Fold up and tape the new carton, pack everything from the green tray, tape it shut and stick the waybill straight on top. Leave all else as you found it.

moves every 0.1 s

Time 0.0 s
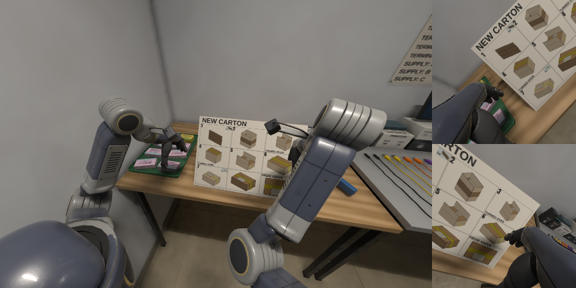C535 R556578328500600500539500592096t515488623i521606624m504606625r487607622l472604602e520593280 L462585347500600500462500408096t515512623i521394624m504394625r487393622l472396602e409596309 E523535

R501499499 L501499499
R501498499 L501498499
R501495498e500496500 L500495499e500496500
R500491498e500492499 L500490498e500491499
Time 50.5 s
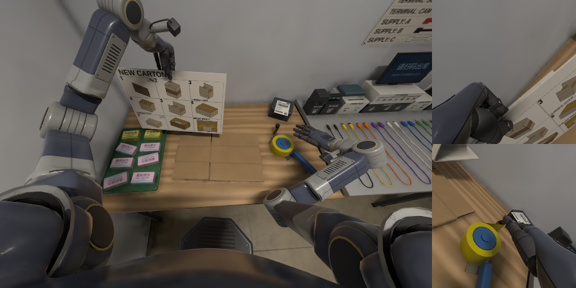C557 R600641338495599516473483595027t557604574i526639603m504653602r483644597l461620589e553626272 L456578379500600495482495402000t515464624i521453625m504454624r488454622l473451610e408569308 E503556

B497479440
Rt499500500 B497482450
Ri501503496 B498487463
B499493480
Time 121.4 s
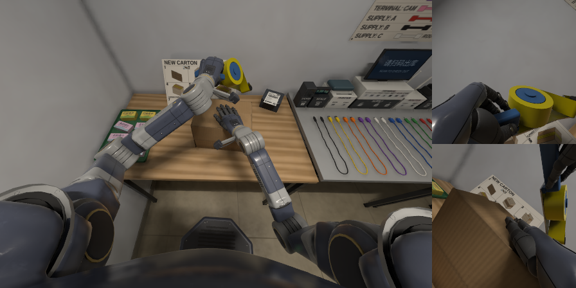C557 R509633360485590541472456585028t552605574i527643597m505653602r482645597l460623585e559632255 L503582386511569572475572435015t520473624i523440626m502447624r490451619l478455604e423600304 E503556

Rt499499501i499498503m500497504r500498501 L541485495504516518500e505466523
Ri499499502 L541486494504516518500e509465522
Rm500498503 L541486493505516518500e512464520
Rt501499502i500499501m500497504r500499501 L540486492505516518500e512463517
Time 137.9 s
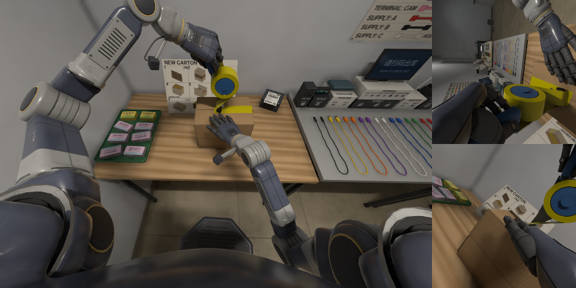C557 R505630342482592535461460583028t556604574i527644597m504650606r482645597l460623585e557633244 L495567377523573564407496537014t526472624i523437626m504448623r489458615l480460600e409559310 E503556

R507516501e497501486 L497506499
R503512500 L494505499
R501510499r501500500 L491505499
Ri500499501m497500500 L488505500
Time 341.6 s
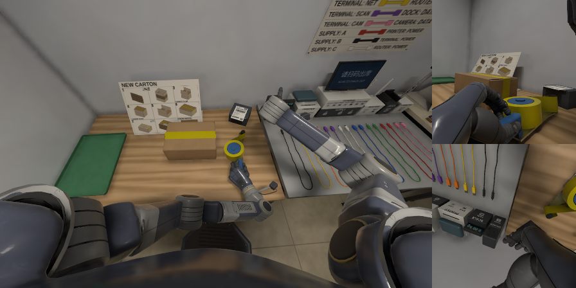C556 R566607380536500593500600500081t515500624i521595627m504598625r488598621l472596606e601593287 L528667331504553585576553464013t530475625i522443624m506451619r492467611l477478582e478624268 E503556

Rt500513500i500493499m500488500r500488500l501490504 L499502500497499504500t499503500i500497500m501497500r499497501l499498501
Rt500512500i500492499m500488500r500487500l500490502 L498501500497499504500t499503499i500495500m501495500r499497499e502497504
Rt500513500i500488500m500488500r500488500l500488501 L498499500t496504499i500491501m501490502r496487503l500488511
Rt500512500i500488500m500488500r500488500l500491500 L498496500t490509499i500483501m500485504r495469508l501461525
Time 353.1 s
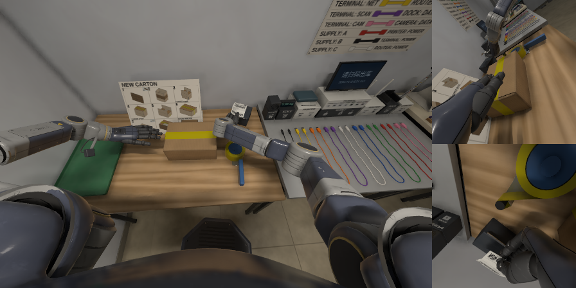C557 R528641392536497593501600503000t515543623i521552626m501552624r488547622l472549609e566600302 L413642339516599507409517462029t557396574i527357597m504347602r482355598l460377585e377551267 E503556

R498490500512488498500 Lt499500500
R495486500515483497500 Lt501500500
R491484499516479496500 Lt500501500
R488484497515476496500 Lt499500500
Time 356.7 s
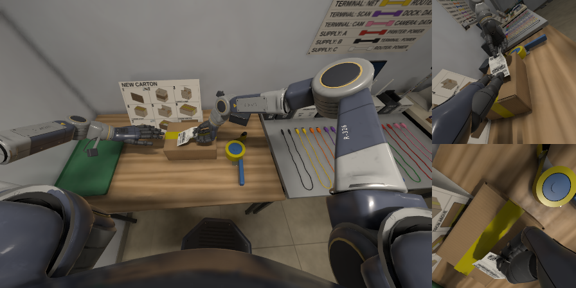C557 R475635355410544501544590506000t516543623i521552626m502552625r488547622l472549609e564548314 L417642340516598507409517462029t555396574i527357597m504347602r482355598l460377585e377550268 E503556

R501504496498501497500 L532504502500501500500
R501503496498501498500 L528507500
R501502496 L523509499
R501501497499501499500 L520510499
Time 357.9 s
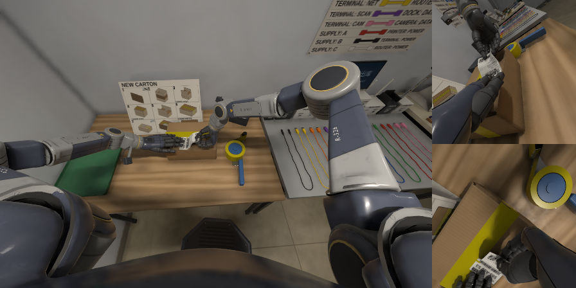C557 R477642353413550501550587503000t515543623i521552626m501552625r488547622l472549609e561549315 L435661341517598506409518462031t555396574i527357596m504345599r482355597l460377585e380564277 E503556

R501499499 L500504498m500501502
L500502499r500500499
L501501499500501501500i500500501m501503504
Lm501504505r500501501
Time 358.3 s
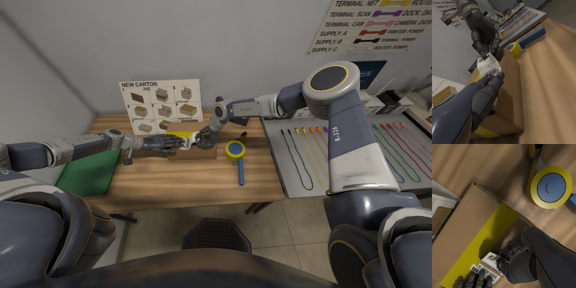C557 R477642353413550501550586503000t515543623i521552626m501552625r488547622l472549609e561549315 L435661341517598507409519463032t555396574i526355595m504344599r482354596l460377585e381565277 E503556

Rt504532482m504487493 Li500501502m501505505
Lm501505506
Li501501501m501504505
R502499499 Li501500500m501505506
hold
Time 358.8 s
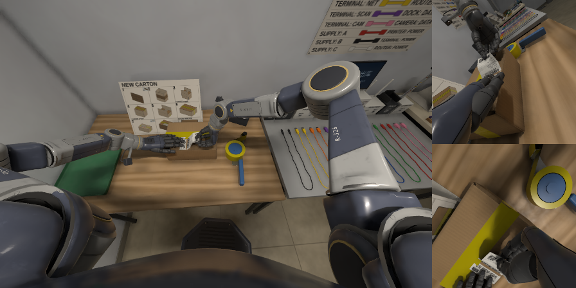C557 R477642353413550501550586503000t515543623i521551626m501552625r488547622l472549609e561549315 L435661341518598507409519463031t555396574i527356596m504344599r482355597l460377585e380565276 E503556

Li500501501
Li500502502m501506507r501501501
Ri498472484m504486491 Lm501507507
hold
R502498501 L500501499499500502500m501507508
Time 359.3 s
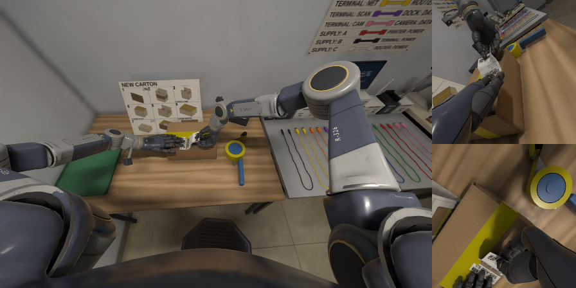C557 R477642353413550501550586503000t515543623i521551626m503552625r488547622l472549609e561549315 L435661341518598507409519463030t555396574i527356597m504345600r483355597l460377585e380565276 E503556

R503498503m502487492
R503499504 Lm501507508r500500501
Rm501488493
Rm498490495 Lm501508508
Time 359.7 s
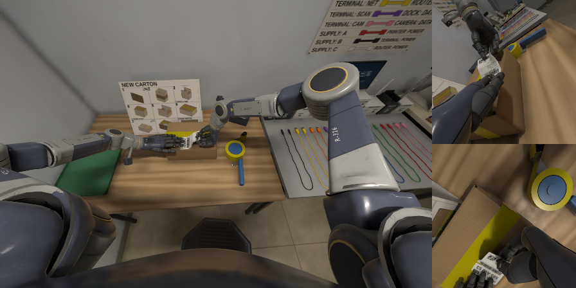C557 R478642355414550501550586503000t515543623i520551626m507552625r488547622l472549609e561550315 L435661341518598507409519463031t555396574i527357597m504345600r483355598l460377585e380565277 E503556

Lm501508509r500502502
Li499501501m501509509r500503503
Rt502517493i499485494m501494497 L499502498r500503502
Rt501500500i501500500m503499500 Lm501509509r499500499
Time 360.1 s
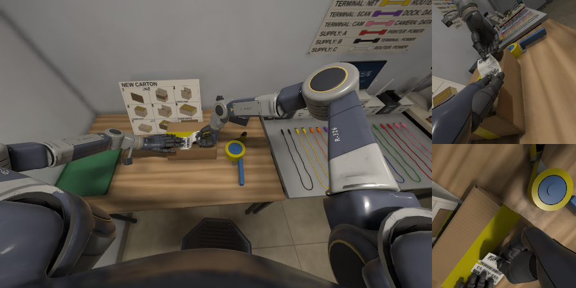C557 R478642355413550501550586503000t514543623i520552626m503552625r488547622l472549609e561550315 L435661341518598507409520463030t555396574i527357597m504346601r483356599l460377585e380565276 E503556

Rt501498500i501501500m503501500r500502500l500502500 Lr499499498
Rt501498500i501503500m501502500r500503500l500503500 Lm501509509
Rt500497500i500504500m501504500r500505500l499505500 L499502498r500499499
R501499499t500492500i500511500m500508500r501507499l499512501 Lm501509510
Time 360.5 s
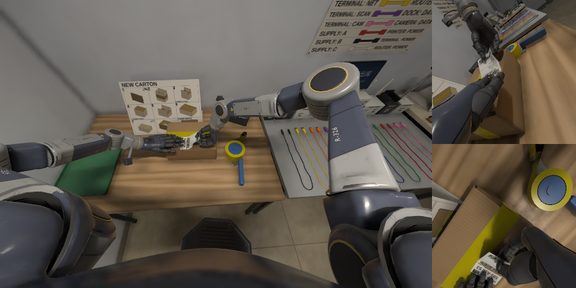C557 R478642355413550501550587503000t515540624i520554626m506555626r488550622l472552609e561550315 L435661341518598507409520463030t555396574i527357597m504346601r482355597l460377585e380565276 E503556

Rt500485500i500519499m500513499r500517500l500520500 Lr501500501
Rt500487501i500520499m498515499
Ri500512498m498514499r500510500l501509499 Lm501510510
Ri500501500m498509499r500507500l501503500
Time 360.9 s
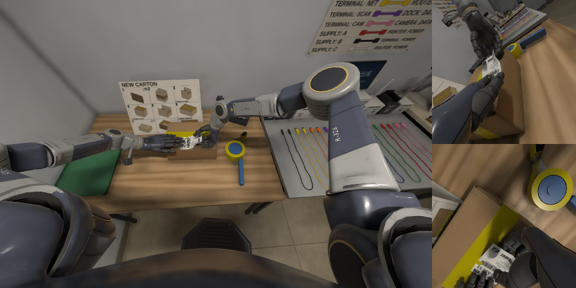C557 R478642355413550501550587503032t515526624i520575625m505572625r488566622l472571609e561550315 L435661341518598507409520463030t555396574i526357597m504346601r483355598l460377585e380565276 E503556

Ri500495501m497505499r500504500
hold
Ri501496500m498503500 Lm501510510
R503501498m499502501
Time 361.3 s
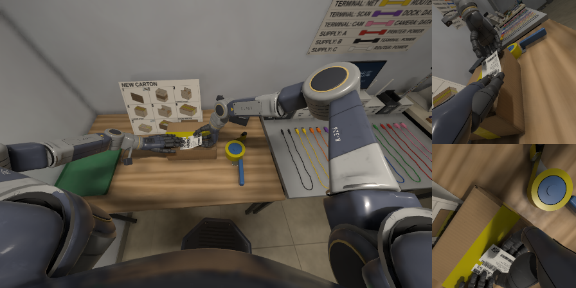C557 R478642355413550501550587503032t515525625i521570626m503574624r488570622l472571610e561550315 L435661341518598507409520463030t555396574i526357597m504346601r483355598l460377585e380565276 E503556

R507501499m500501502 Li501500500
R514500499m500501502
R523498499 Lm501511511
R530495500m500501501 Lm500511511
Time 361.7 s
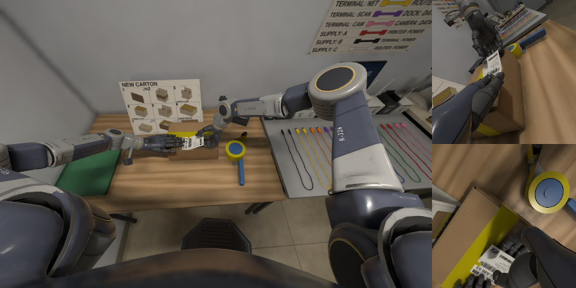C557 R482642354413550501550587503031t515525625i521569625m503572625r488570622l472571610e565550314 L436661341519598507409520463030t555396574i527357597m506346601r483355598l460377585e381565276 E503556

R532491500
R530488499m501497500 Lm499511511
R529485499i500501500m501496500
R527481499 Li499500500m499511511
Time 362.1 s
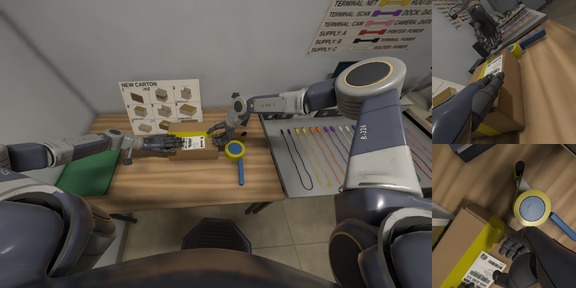C557 R495637355413550501550587503030t515525625i521569625m504571626r488570622l472571610e576545311 L435661341518598507409520463030t555396574i527357597m506346602r483355598l460377585e380566276 E503556

R523481499
R518482500 Lm498511511
R511487500
R504494500
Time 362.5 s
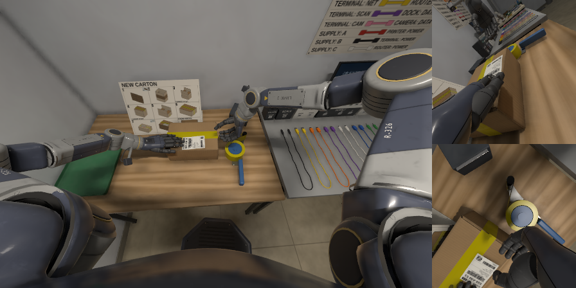C557 R503630355413550501550587503030t515525625i521569625m504569626r488570622l472571610e583541308 L435661341518598507409520463030t555396574i526357597m505347602r483355598l460377585e380566277 E503556

hold
Lm498511511
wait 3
R500500499
Lm498511511
hold
R500500500
hold
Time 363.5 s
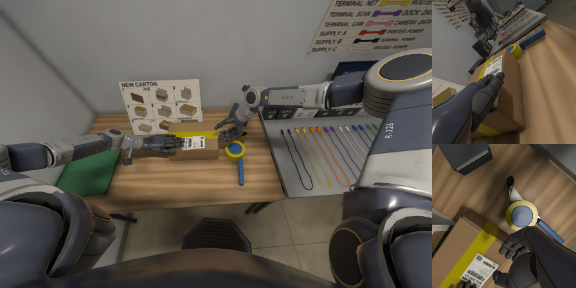C557 R503630355413550501550587503030t515525625i521569625m504569626r488570622l472571610e583541308 L435661341518598507409520464030t555396574i526357597m505347602r483355598l460377585e380566277 E503556

L498501499
L499495498
L502490498
L512492498
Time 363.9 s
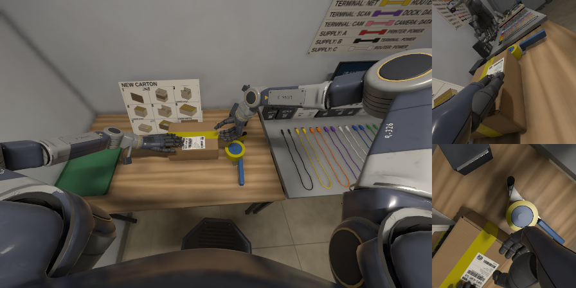C557 R503630355413550501550587503030t515525625i521569625m504569626r488570622l472571610e583541307 L436658341517598507409519463026t555396574i526357597m503353609r483355598l460377585e380563276 E503556

L521497499m499508507
L518505498m501505504
L510511497m501503503
L505513497m503503502
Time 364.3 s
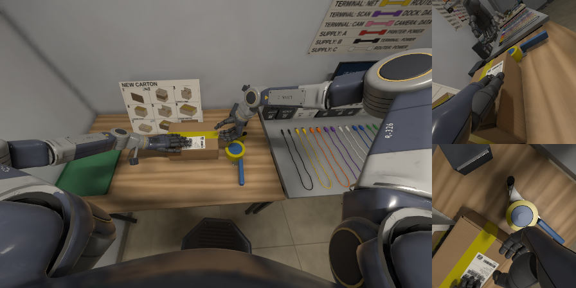C556 R503630355413550501550587503030t515525625i521569625m504569626r488570622l472571610e583541308 L442660341518598508409520463028t555396574i526357597m501351606r483355598l460377585e381564278 E503556

L504511497m503503503
Lm504503503
L506504498m505503504
L512502498m505504504
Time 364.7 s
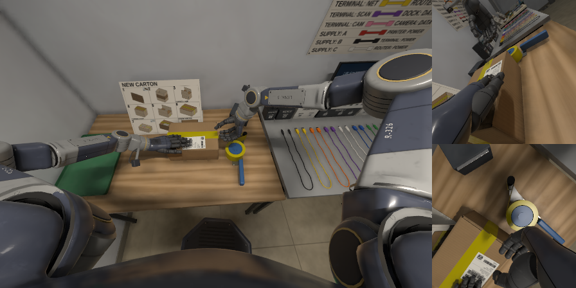C557 R504630355413550501550586503030t515525625i521569625m504569626r488570622l472571610e583541308 L443661341519598508410521462030t555396574i526357597m503346601r483355598l460377585e381566278 E503556

L518501497m505505505
L523501497
L527502497m504505506
L527501498
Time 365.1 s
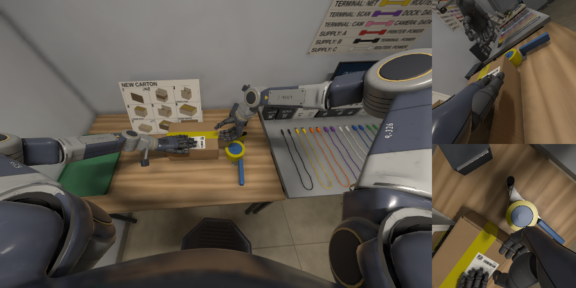C557 R503630355413550501550587503030t515525625i521569625m504569626r488570622l472571610e583541308 L453661340518598508409520462030t555396574i526357597m505346601r483355598l460377585e383565282 E503556

L525501499
L520501499
L515501499m501506506
L509496499
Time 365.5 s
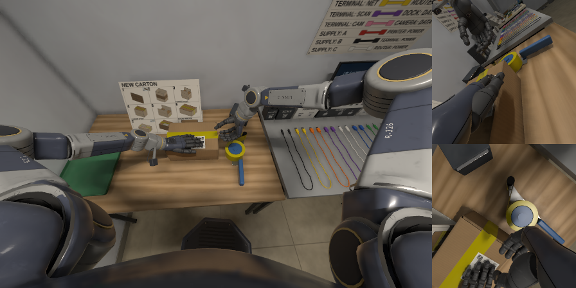C557 R503630355413550501550587503030t515525625i521569625m504569626r488570622l472571610e583541308 L460660341518598507409519463029t555396574i526357597m506347602r483355598l460377585e386565287 E503556

L504489498m500506506
L498481498
L494476499m499499500
L495484499m498496496
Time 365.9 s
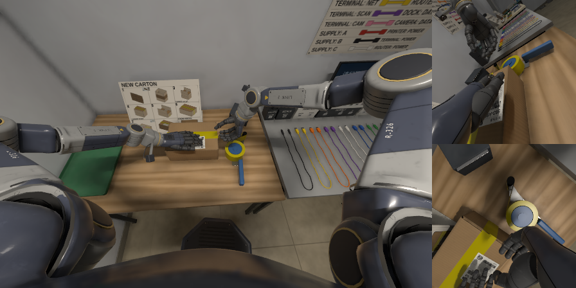C557 R503630355413550501550587503030t515525625i521569625m504569626r488570622l472571610e583541307 L458653340516598507409518463028t555396574i526357597m506350606r483355598l460377585e385557287 E503556

L499494499m498496495
Lm499497496
hold
hold
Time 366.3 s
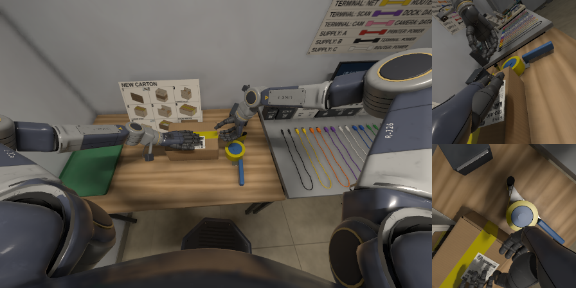C557 R503630355413550501550587503030t515525625i521569625m504569626r488570622l472571610e583541307 L458652341516598506409517463030t555396574i526357597m504347602r483355598l460377585e386556287 E503556

hold
R510495494502497497500t500492500i500508500m500508500r500508500l500508500 L497492504504495500500
R520491489503493494500 L494484511509489499500
R527494484506490493500 L492477516512485498500
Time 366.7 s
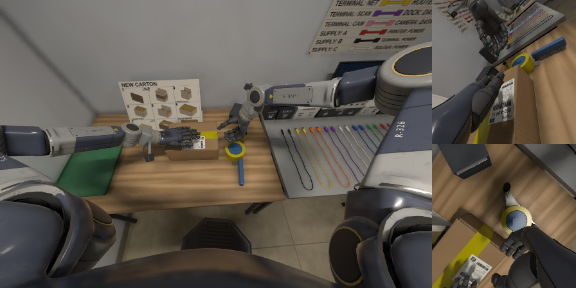C557 R509628352417555497555583510043t515518625i521576625m504576626r488577622l472578610e585537305 L456648344516597517414522455030t555396574i526357597m504347602r483355598l460377585e383555283 E503556

R531501480509488493500e520491486 L492474519514482497500
R532509477511488495500e525498484 L490475522515480497500
R531516476512488497500t500499500e530506482 L489478523514479498500
R529521476514490500500e530509481 L488481522513478498500
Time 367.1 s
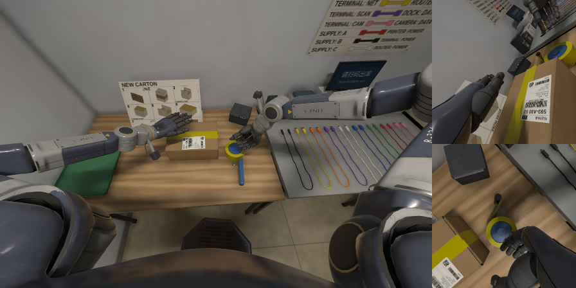C557 R523633343421561492556576534045t515517625i521577625m504577626r488578622l472579610e596535298 L451637356510591541432536437030t555396574i526357597m504347602r483355598l460377585e378561273 E503556

R526523477514493503500e528511481 L488483521512478497500
R520518479512497503500e521509484 L490486516509481498500
R515513482509500503500 L492489512506485499500
R512511483508501502500e507502493 L493491512505487499500
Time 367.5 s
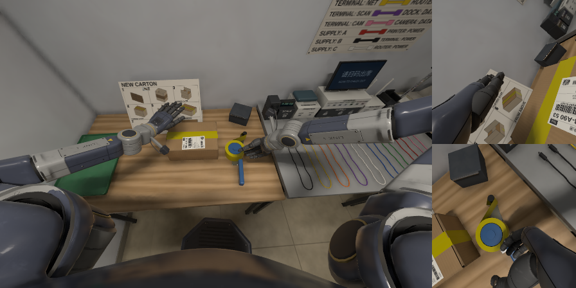C557 R531640335419558499551571549046t515516625i521577625m504577626r488578622l472579610e605538292 L446631363500585553452546426030t555396574i526357597m504347602r483355598l460377585e377570268 E503556

R511513481507503501500e520519485 L493490513504486498500
R509513479506507500500e535548470 L492486516502482498500
R509511481506511497500 L493483519500479498500
R505508486504515493500 L492478524495479498500
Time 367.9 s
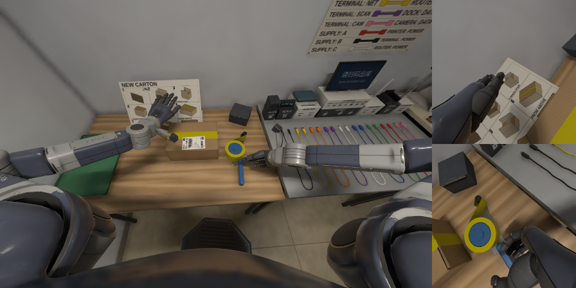C557 R535646327421560515559566547046t515516625i521577625m504577626r488578622l472579610e617554280 L441625371488585552476548416030t555396574i526357597m504347602r483355598l460377585e380572275 E503556

R498507489501517489500 L490474528489480498500
R493509492498516486500 L488471529485485498500
R491510494495515485500 L487469529482490497500e517452525
R490512493494514484500 L483466529482495494500e511473513
